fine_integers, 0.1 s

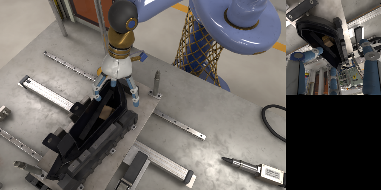R 357 -645 1076, 23 -24 -94, 95 -16 28, 98, tips 0 -39 146, 71 41 147, -44 26 147. Camera 696 -648 1669, -45 14 -88, 25 97 2
35695,-64521,107584,21658,17724,388,9849,0,-3923,14636,7092,4084,14696,-4374,2558,14714

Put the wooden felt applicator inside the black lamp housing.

35602,-64113,108011,21660,17725,392,10360,0,-5873,14636,5592,3234,14746,-5124,2907,14614
